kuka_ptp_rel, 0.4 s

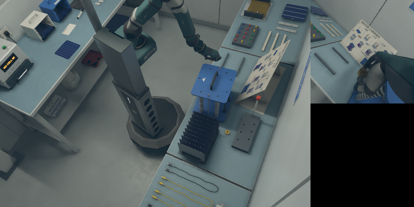R joints 59 36 130 -25 11, 321 -395 211, 12 3 -99, 38 -93 2, 12, tips 17 28 107, 17 65 108, 6 45 63. Torso joints 814. Base. Camera -630 -1005 1564, 30 44 -85, 65 -75 -16

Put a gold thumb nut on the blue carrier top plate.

PTP_REL {A1 4.82, A2 -6.21, A3 -3.00, A4 9.77, A5 0.33}
GRIP(0.0)
